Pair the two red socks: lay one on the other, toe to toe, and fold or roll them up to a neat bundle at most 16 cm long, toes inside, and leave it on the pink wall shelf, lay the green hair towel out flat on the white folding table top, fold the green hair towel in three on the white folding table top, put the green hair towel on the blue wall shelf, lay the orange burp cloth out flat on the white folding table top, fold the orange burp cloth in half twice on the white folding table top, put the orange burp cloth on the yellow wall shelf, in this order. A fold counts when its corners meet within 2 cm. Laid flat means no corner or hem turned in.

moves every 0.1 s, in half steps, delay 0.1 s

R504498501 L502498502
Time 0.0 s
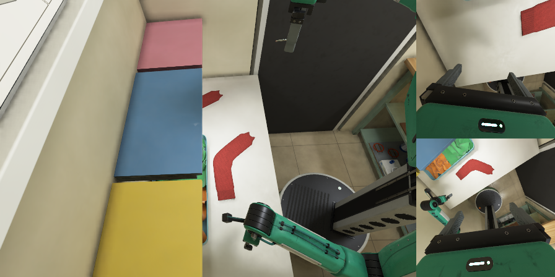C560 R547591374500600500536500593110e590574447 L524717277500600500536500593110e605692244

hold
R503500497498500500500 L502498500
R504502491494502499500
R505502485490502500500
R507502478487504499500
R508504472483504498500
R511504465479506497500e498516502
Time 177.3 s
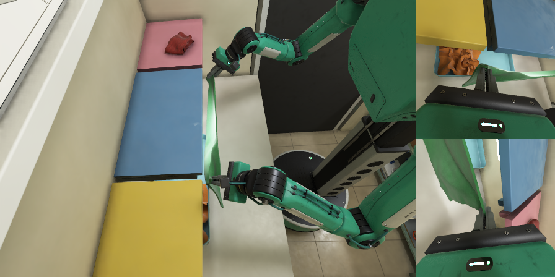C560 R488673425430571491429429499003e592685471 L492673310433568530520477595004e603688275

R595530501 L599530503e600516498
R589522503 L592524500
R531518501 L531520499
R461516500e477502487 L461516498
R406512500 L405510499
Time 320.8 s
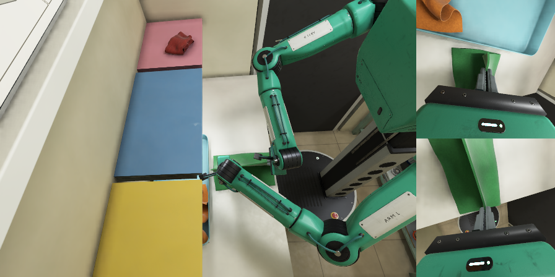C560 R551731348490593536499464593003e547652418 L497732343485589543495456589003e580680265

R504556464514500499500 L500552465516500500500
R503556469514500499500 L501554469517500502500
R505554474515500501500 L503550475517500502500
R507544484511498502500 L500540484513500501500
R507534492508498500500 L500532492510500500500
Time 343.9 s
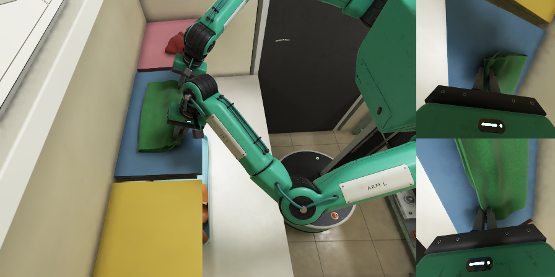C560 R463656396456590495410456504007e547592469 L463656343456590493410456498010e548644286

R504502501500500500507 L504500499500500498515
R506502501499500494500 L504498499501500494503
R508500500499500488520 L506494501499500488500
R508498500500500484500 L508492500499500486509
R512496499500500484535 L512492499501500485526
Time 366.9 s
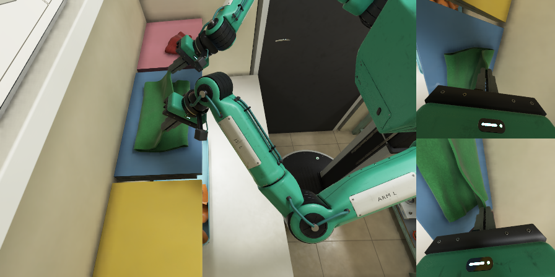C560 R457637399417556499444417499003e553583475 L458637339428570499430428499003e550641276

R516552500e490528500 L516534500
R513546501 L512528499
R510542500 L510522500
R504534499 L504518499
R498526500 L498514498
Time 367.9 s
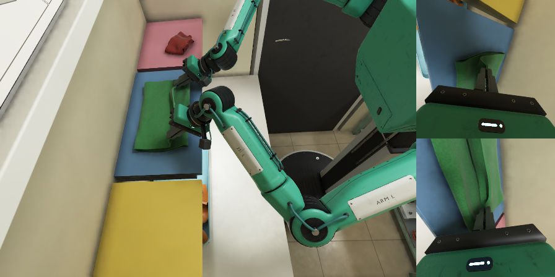C560 R457654399415553499447415499003e549593476 L458648339428570499430428499003e553648275

R500482498e501488494 L500488500
R500468500 L502480500
R502460500 L502472500
R500450498499500494500 L500466500e491476504
R498446498500500490500 L498462500
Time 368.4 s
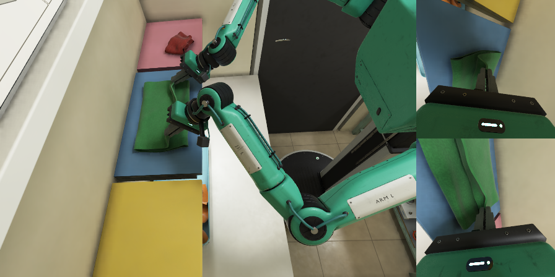C560 R457648399416554499446416499003e550590475 L458644339428570499430428499003e552647276

R493438497499500486500 L493452497
R493438495499500486500 L491452498
R495456497500500492500 L494466499
hold
hold
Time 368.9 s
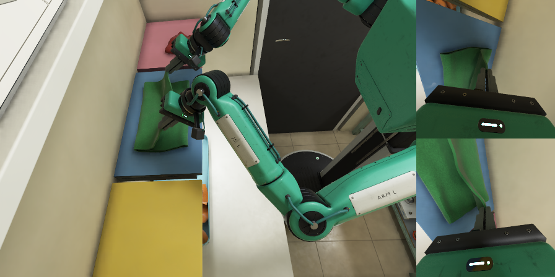C560 R455635399421562499438421499003e552582474 L456634339428570499430428499003e549640277

R502498500
hold
R506498501 L506500499
R521504502500500502500e501498504 L518508498500500502500
R533512503499500504500 L533518499501500504500
R540518503499500506500 L541524499
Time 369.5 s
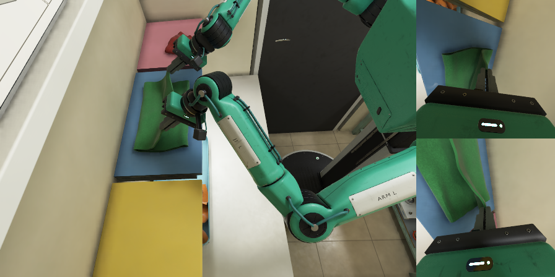C560 R457636399421561499439421499003e552581474 L457636339428569499431428499003e550641277

R538520504501500506500 L538526498499500504500
R533518503501500506500 L530524497
R527520502499500506500 L527524500500500502500
R523524501 L523524501
R518526500500500502500 L518524500e508514490
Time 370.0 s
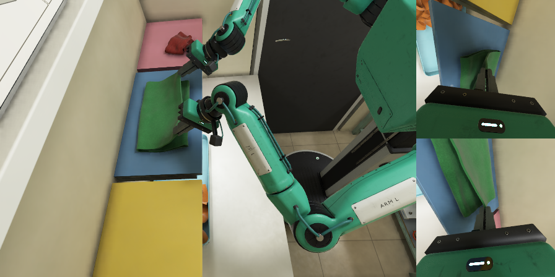C560 R465642400417556498444417499003e554584479 L466642339426567500433426498003e554648272

R516524498e497510497 L516524500
R516524498 L514522499
R514520499 L512518499
R510518500 L508514500
R502514500 L506512501
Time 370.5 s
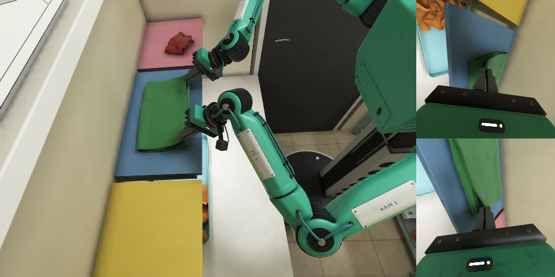C560 R468648400417556499444417499003e553587479 L469648339426567500433426498003e557652270

R494512499 L504508499
R490510500 L502504498
R487508499 L502502500
R487508499 L502502500
R490512500 L502502502
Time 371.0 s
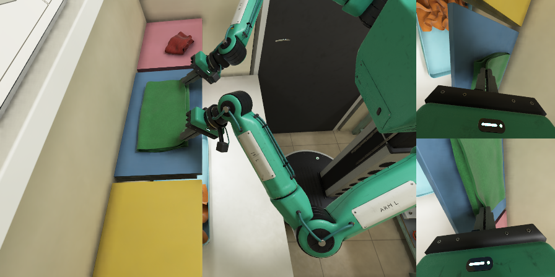C560 R465652400417556499444417499003e552589479 L469651339426567499433426498003e557653269

R492512502 L502502500
R494510501
R498496500
R504484499
R506478499e502486498
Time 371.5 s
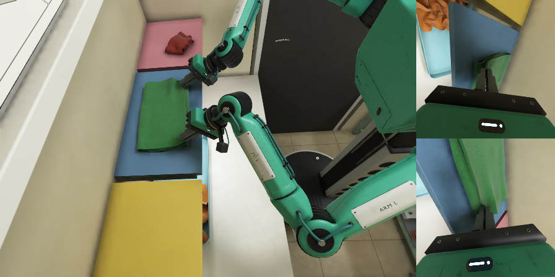C560 R463653400417556499444417499003e551591478 L469651339426567499433426499003e558654270

R508480500
R510486500 L504500499
R512494499 L502502500
R514502499 L502504502
R518506500 L502506502
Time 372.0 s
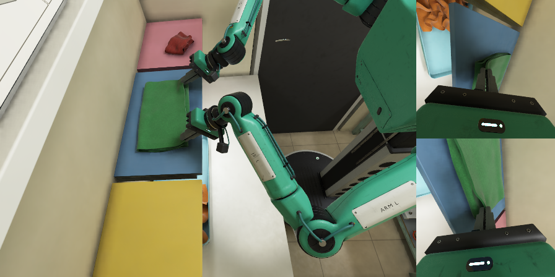C560 R465651399417556499444417499003e552588478 L469652338426567499433426498003e558654269

R515506501
hold
hold
hold
R509494496500500498500 L502500500
R517490494501500494500 L500502500
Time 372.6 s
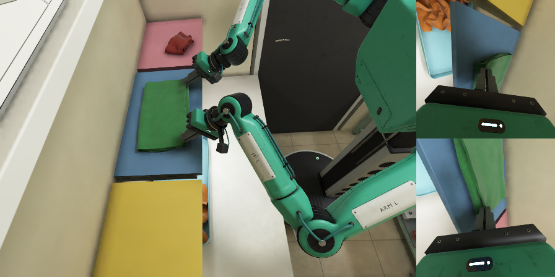C560 R467652400417556499444417499003e552589479 L469653339426567499433426498003e558654270

R517488494500500490500 L500502500
R513492495500500490500
L502500500
R504498499500500498514 L502500500500500500508
R500496500500500500508 L502496500
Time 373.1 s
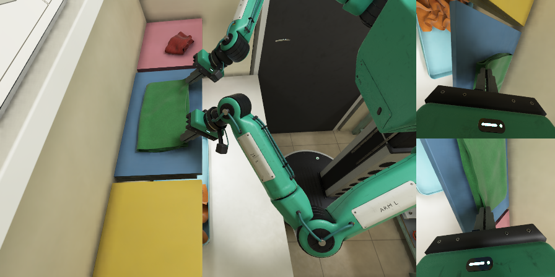C560 R470650399421562499438421499003e553587479 L468653339426567499433426498003e558655270

R498492500500500500517 L500490500500500502515
R498488500 L500488500
R500484500500500500507 L502486500500500500507
R505480503 L506484499
R510478506500500500507e505486503 L512484499500500500508
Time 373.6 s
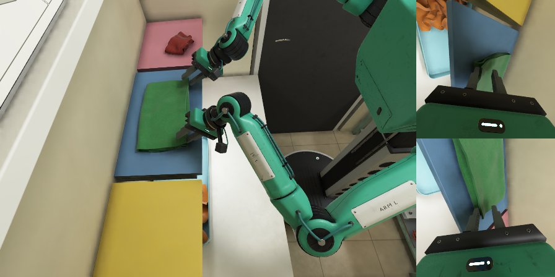C560 R469648399421562499438421499029e553586479 L468651339426567500433426498029e558654270

R512478510 L520484500
R511482512 L527482500500500500508
R501490512 L531484499e498494492
R489494513 L531484499500500500503
R482496510 L531488499
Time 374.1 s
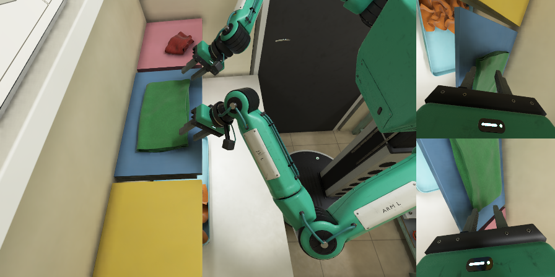C560 R470644401421562499438421499036e555583481 L474648339426567500433426499048e558653269

R481498508 L531488503500500500503
R489502505 L536490504
R496506501 L538490506500500500504
R500510500 L541492507
R500512500 L539494508
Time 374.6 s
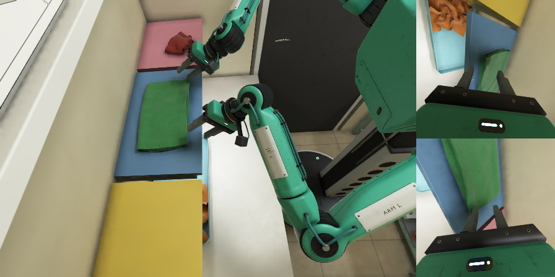C560 R466645403421562499438421499036e555584481 L482645340426567500433426499055e559653267

R496512501 L526498505
R492508500 L511498502
R489506498
R489506498e491502488 L502498500
R490510500
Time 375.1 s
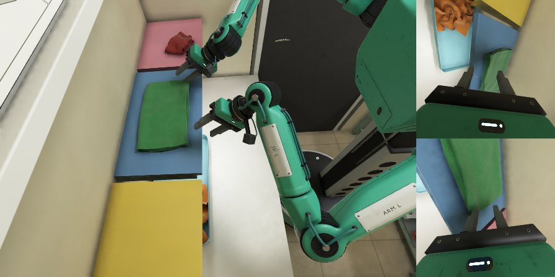C560 R464648403422562498438422499036e554586480 L486645341426567500433426499055e559654267

R490512500
R494514499
R496510499
R498506500
hold
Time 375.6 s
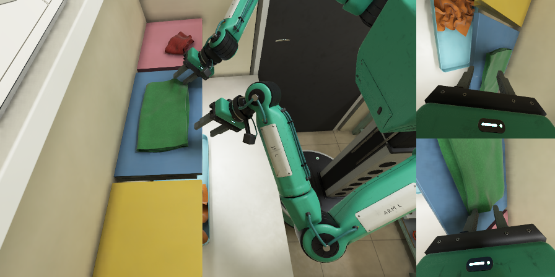C560 R461651403421562499438421499036e552588479 L486645341426567500433426499055e559654267

hold
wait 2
R502498500
R502488500
R504476501
R506468501
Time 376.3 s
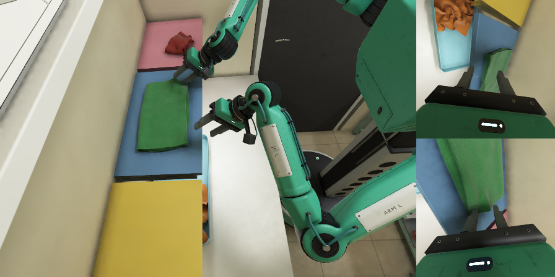C560 R461650403422562499438422499036e552588478 L486645341426567500433426499055e559654267

R510466500500500500506
R518476498
R528484498500500502507
R544492494e508490507
R556494494500500500507
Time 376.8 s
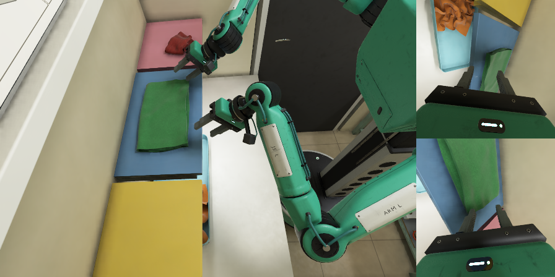C560 R465644403421561499439421499048e554585480 L486645341426567500433426499055e559654267

R570496491
R574496490
R550498493
R520498498
hold
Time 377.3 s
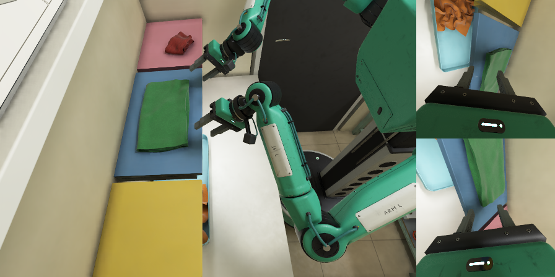C560 R479644401421561498439421499055e557583484 L486645341426567500433426499055e559654267

hold
hold
hold
L506496501
hold
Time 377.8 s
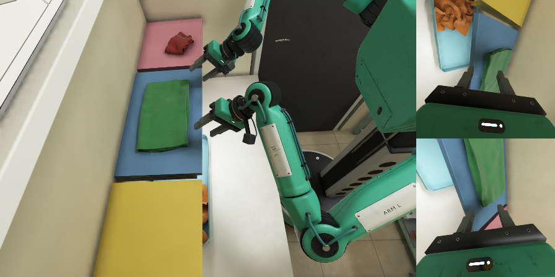C560 R479644401421562499438421499055e557583484 L486645341426567500433426499055e559654267

hold
hold
R520502500500500500503e502496498 L518502498493508495503e500490490
R541504499500502500495 L534508495484516491500
R551502501500502498500 L543510492481522488494
R551502499500502498500 L543512492480522486493
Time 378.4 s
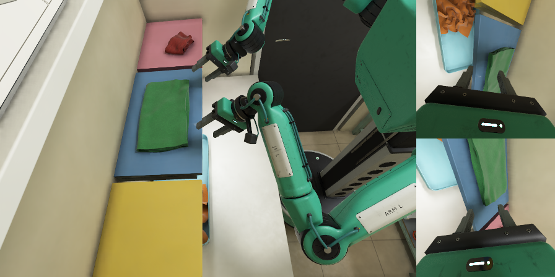C560 R483645401421562499438421499050e558582484 L489646340428569500431428506058e559652265

R547504500 L541512493480522486500
R547506500502502498496 L540512495483522487500
R547506500e502496502 L540510495483522487500
R549504499500502498500 L540510495482522485500
R549504499 L539510493480522486503e501482485
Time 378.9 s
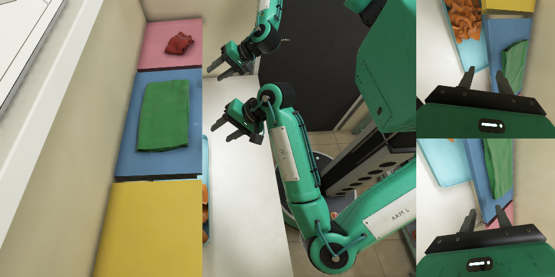C560 R495646401422563500437422500046e559581486 L499649339437577501427440532051e561650261

R549506499500502498496 L542512495481522488497e500470480
R547506500 L542512495481522488500e498458474
R545506500502502498500 L538512494483520487500e497456476
R529502500 L523506495490514490500
hold
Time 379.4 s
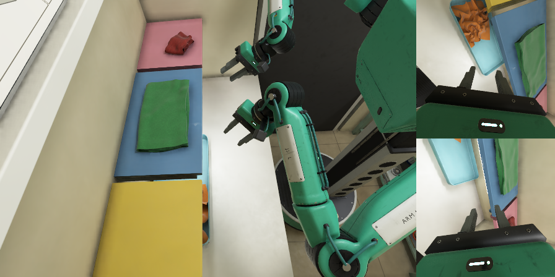C560 R507648401423564501436423501042e560581487 L509652338446584499429455555048e561642255

hold
L502498502
hold
hold
hold
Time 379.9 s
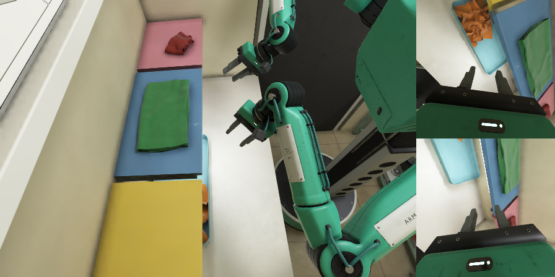C560 R508648401424565502435424501042e560581487 L510653337448585499430458557048e561641255

R504502499 L502502500
R504514499e500514498 L502512500e500512500
R502528500e500530500 L502528500e500528500
R502542500e500544500 L502544500e500542500
R502552500e496552499 L502552500e502550500
R502554502e496554499 L502554500e502552500
